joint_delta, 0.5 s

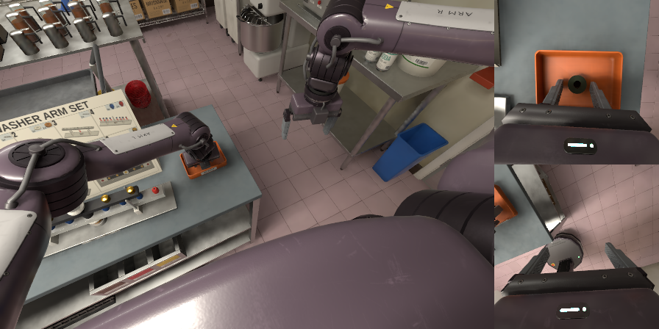R joints 122 68 -123 114 -83 9 148, 419 -332 1022, -1 0 -100, -26 -97 0, 110. L joints 78 -5 -117 57 -53 -16 -26, 582 -45 810, 37 0 -93, 0 -100 0, 52. Torso joints 780. Base. Camera 120 -30 1477, 49 -21 -85, -39 -92 0

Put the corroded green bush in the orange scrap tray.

R500500500501500500500500 L543530529572456493528500 B500500500
